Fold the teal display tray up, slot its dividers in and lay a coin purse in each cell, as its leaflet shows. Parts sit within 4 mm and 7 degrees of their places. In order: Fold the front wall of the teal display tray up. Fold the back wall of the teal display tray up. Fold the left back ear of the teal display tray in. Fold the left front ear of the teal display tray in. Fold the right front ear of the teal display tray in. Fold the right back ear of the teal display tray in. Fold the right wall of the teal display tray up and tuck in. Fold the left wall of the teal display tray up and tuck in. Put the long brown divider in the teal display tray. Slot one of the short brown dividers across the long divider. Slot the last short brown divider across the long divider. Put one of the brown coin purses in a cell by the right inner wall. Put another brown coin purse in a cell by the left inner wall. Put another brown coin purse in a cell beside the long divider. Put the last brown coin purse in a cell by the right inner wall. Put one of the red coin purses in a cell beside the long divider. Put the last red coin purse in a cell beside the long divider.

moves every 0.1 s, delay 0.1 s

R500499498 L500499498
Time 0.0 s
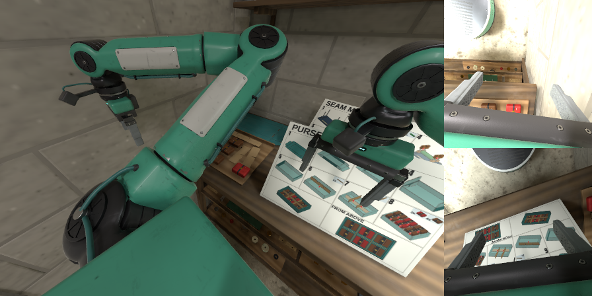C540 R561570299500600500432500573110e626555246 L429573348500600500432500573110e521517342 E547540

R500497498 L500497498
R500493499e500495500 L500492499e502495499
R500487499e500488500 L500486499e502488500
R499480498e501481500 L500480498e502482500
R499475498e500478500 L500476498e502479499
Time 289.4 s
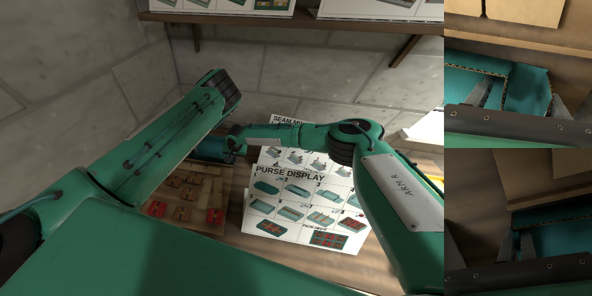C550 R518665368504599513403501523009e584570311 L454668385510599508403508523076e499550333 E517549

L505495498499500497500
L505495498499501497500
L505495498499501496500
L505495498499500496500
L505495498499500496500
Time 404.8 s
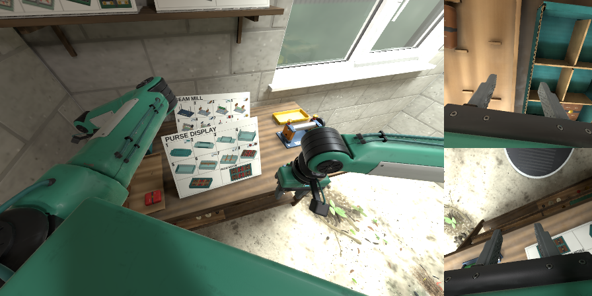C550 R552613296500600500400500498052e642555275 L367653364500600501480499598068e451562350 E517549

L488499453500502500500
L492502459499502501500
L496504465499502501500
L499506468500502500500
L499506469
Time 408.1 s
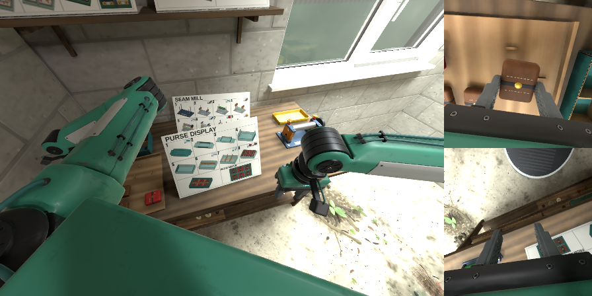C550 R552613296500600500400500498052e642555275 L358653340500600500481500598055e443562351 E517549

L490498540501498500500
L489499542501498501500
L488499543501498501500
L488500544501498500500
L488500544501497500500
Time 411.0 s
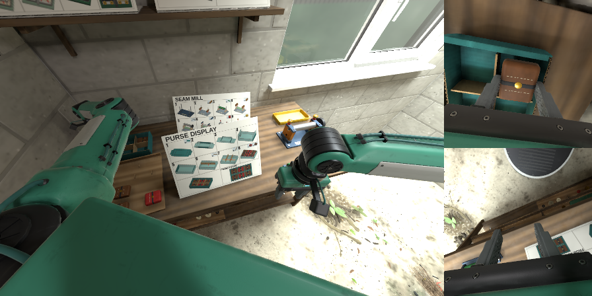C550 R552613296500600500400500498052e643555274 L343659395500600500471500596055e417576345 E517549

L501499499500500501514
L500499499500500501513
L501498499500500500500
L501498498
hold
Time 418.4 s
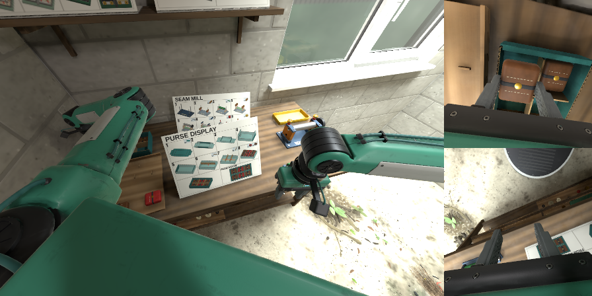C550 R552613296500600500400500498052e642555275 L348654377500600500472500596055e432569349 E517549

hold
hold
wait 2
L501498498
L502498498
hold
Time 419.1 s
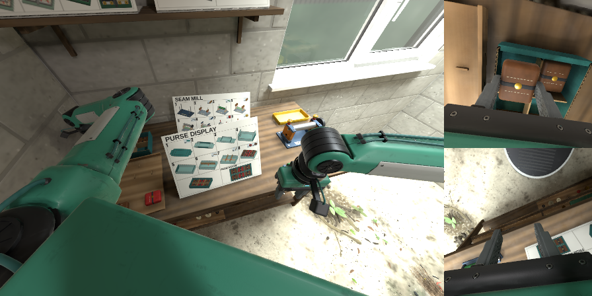C550 R552613296500600500400500498052e642555275 L348655377500600500472500596055e432569349 E517549

hold
hold
L500502499
L501507498
L501509498500499500500
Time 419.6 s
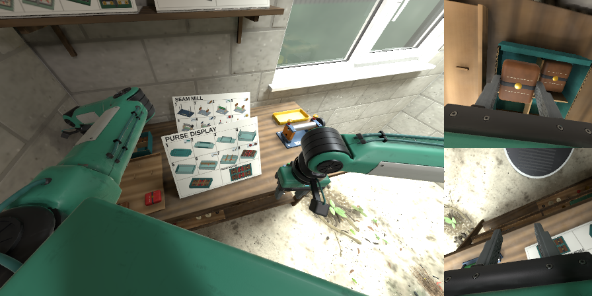C550 R552613296500600500400500498052e642555275 L348656377500600500472500596055e432569349 E517549

L501509498
hold
hold
L501498499
hold
L501499499500500500514
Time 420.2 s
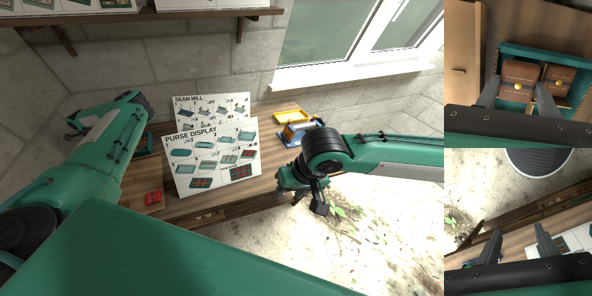C550 R552613296500600500400500498052e642555275 L348659377500600500471500596055e431572349 E517549

L500499499500500500513
hold
hold
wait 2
L502493498
L504488496
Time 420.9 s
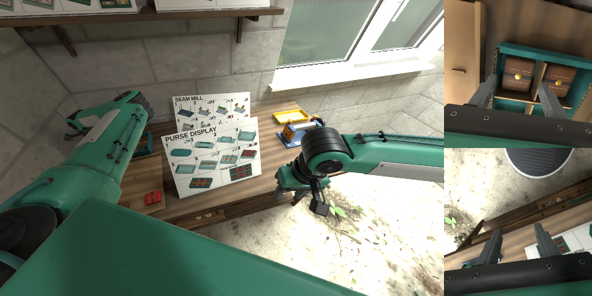C550 R552613296500600500400500498052e642555275 L348659377500600500471500596068e431572349 E517549

L507487490
L509489484
L511491482
L512492480
L517495471500499500500
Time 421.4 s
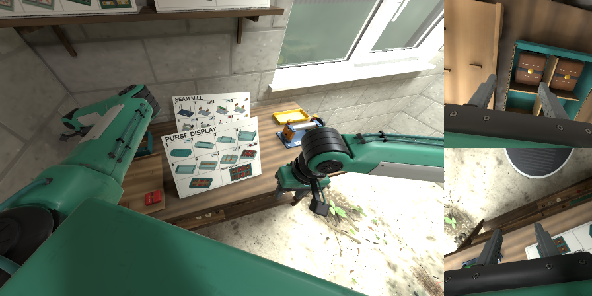C550 R552613296500600500400500498052e642555275 L352654371500600500471500596068e436567350 E517549

L523498461
L526499456500499500500
L527499456
L526500456499499500500
L525500457
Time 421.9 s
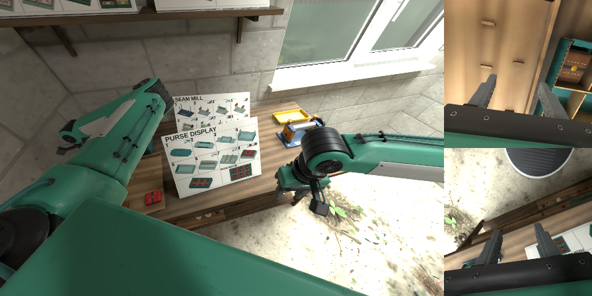C550 R552613296500600500400500498052e642555275 L364653351500600501469499595068e449563350 E517549

L524500457500499500500
L525500458
L526500456499499499500
L526500456499499499500
L525500457
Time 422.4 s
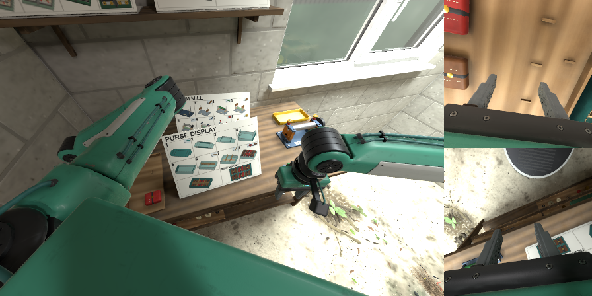C550 R552613296500600500400500498052e642555275 L377654329500600500467500595068e459561349 E517549

L525501458500499500500
L522503461
L520506465
L518508467
L517507470500499500500
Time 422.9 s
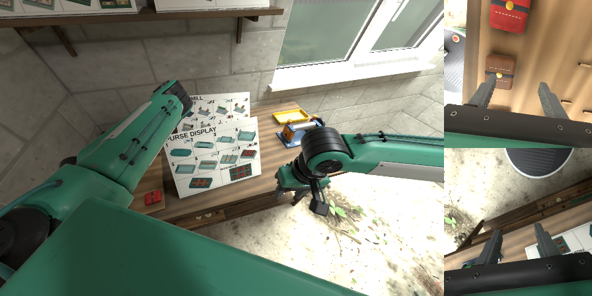C550 R552613296500600500400500498052e642555275 L389656309499600501467499594068e464564348 E517549

L511504480
hold
L500500498
hold
hold
hold
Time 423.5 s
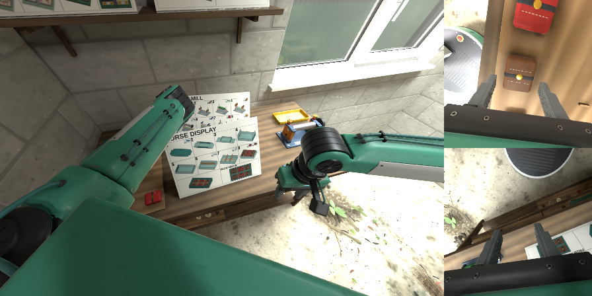C550 R552613296500600500400500498052e642555275 L393657302499600501466499594068e465567348 E517549

hold
L499500499
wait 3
L500507500
L500515501
L499518500
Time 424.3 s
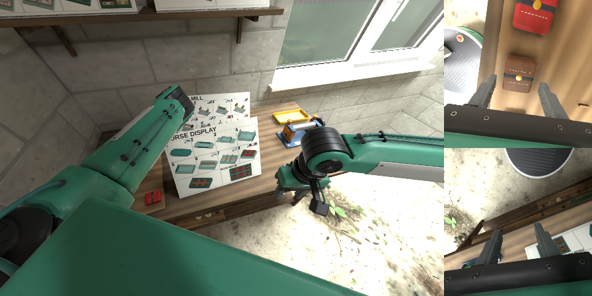C550 R552613296500600500400500498052e642555275 L393659302499600501466499594068e465568348 E517549

L499517500
L500510499
L500503499
hold
L500499499
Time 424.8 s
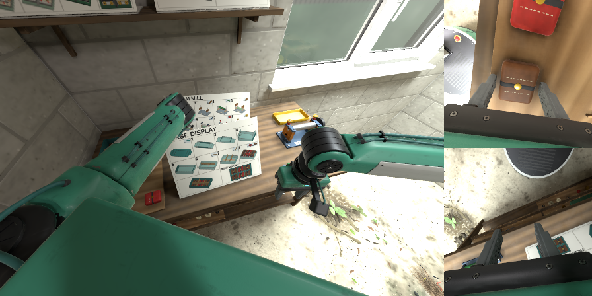C550 R552613296500600500400500498052e642555275 L392665303499600500466499594068e464573347 E517549

L500500499500500499482
hold
hold
hold
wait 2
L500489499
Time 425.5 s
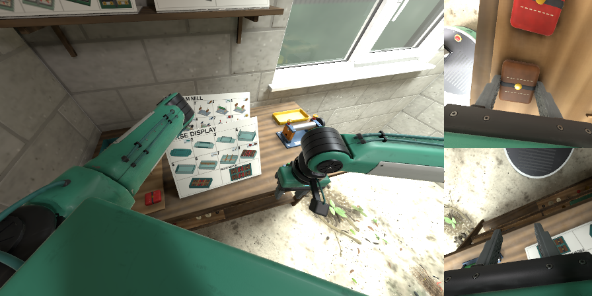C550 R552613296500600500400500498052e642555275 L392666303500600500466500594055e464573348 E517549

L500479502
L500471512
L499470523
L498479533
L497490538500501500500
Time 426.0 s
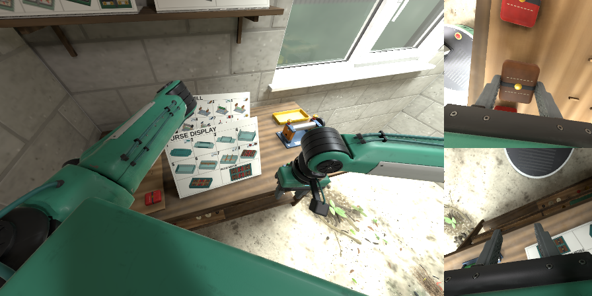C550 R552613296500600500400500498052e642555275 L392654310500600500466500594055e467564348 E517549

L496495540
L496496540500501501500
L496497544
L496499549501501500500
L495500551501502500500
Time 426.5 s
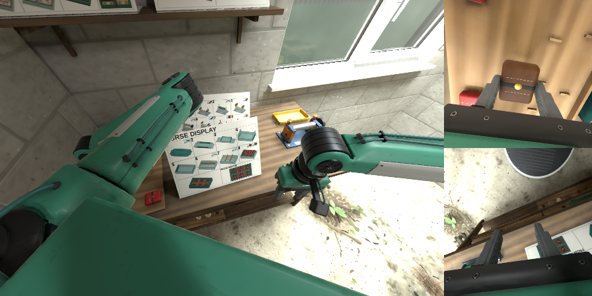C550 R552613296500600500400500498052e642555275 L390652332500600500467500594055e473557346 E517549

L495500551
L496499551
L496500551500501500500
L496500550
L495500551501501500500
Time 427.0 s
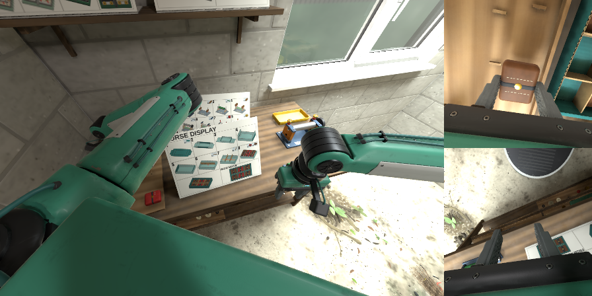C550 R552613296500600500400500498052e642555275 L388652360500600499469500595055e472558346 E517549

L496500551501501500500
L496500549501501500500
L497501537501501500500
L498502523
L499503515
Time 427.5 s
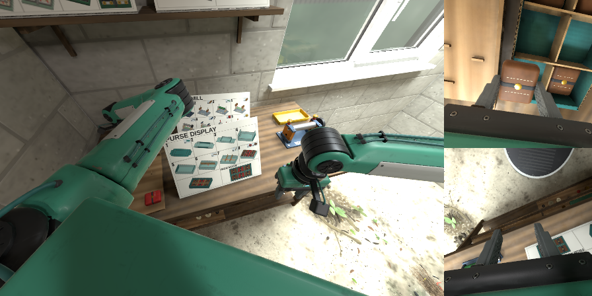C550 R552613296500600500400500498052e642555274 L386653383500600500471500596055e465562348 E517549

L499503513
L499502508
hold
hold
hold
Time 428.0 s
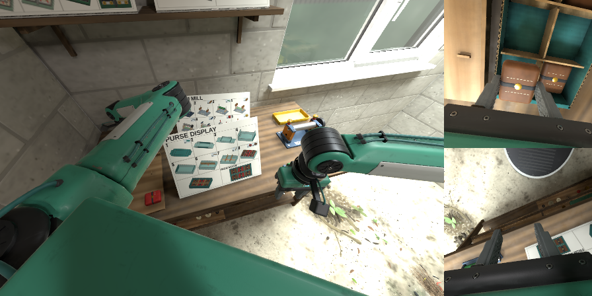C550 R552613296500600500400500498052e642555274 L386655388500600500471500596055e462564348 E517549

hold
hold
L501498499
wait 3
L500503499
L500507499500501500500
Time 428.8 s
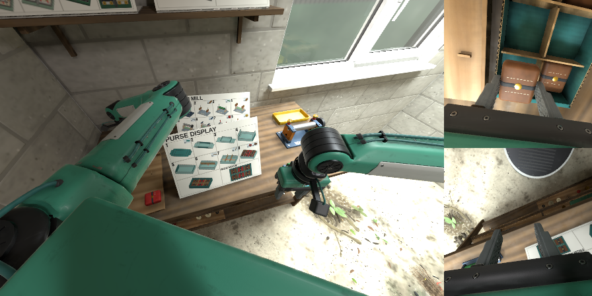C550 R552613296500600500400500498052e642555275 L386654388500600500471500596055e463564348 E517549

L500509498
L500508498
L501504499
L501501499
hold
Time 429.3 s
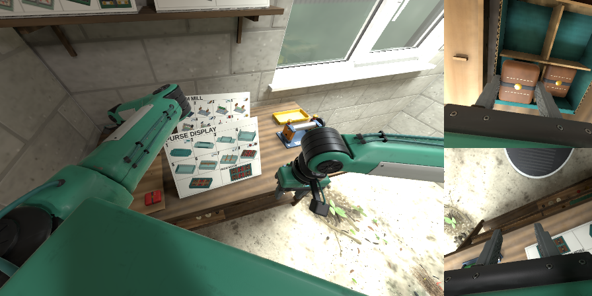C550 R552613296500600500400500498052e642555275 L386659388500600500472500596055e462566348 E517549

hold
L500498499500500500514
L500498499500500500513
hold
hold
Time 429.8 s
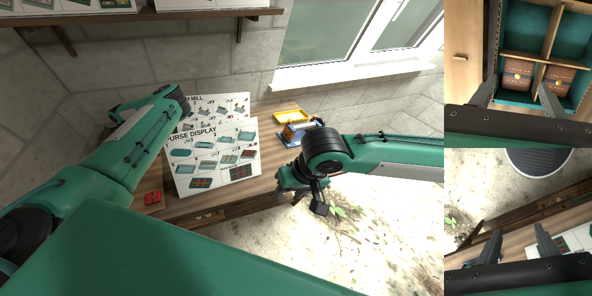C550 R552613296500600500400500498052e642555275 L386659388500600500472500596068e462567348 E517549

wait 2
L500494497
L500489495
L499488489
L498490482
L496492478
L496493476
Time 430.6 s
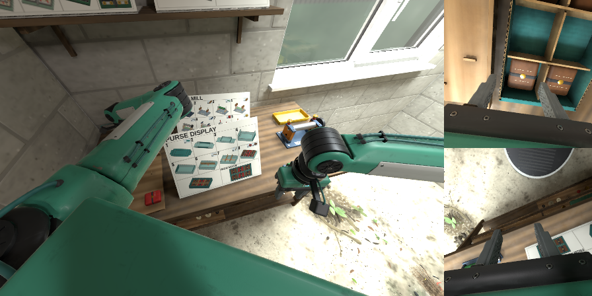C550 R552613296500600500400500498052e642555275 L386655384500600500472500596068e464563348 E517549

L494496468
L492498459
L491500453
L491500453
L491500453
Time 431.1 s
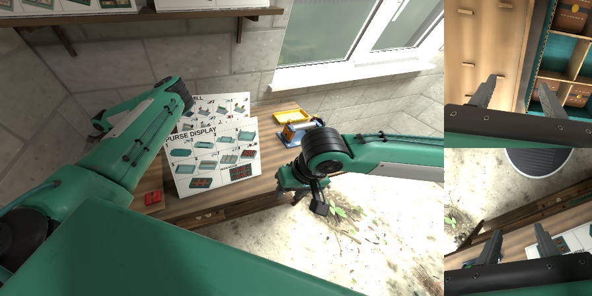C550 R552613296500600500400500498052e642555275 L382653366500600501472499596068e465560348 E517549

L492500453
L492500453
L492500453
L491500453
L492500453
